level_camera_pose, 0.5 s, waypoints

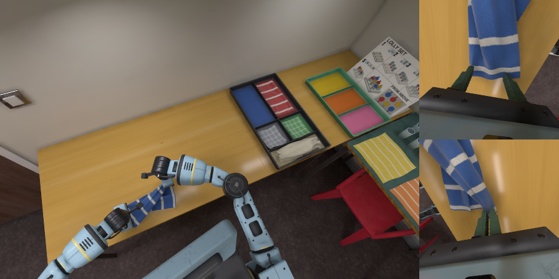R -164 1051 312, 0 100 0, -41 0 91, 5. L -342 1098 157, -10 97 22, 40 24 -89, 67. Base. Camera 1943, 4 89 46, 100 -4 0
R459763328500600500459500591005 L415774289490597522540524411067 B500500500

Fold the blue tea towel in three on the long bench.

R461764327501600497459503591002 L415775289490597522539524411068
